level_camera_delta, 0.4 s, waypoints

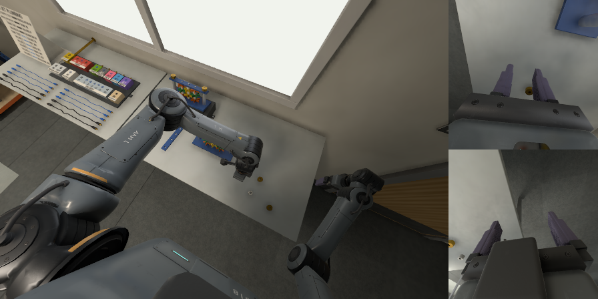R 510 747 90, 0 100 0, 89 0 -46, 94. L 81 750 159, 0 100 0, 45 0 89, 39. Base. Head 28 69. Camera 849, 0 93 36, 100 0 0

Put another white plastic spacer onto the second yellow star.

R500500500 L560558415500500500500
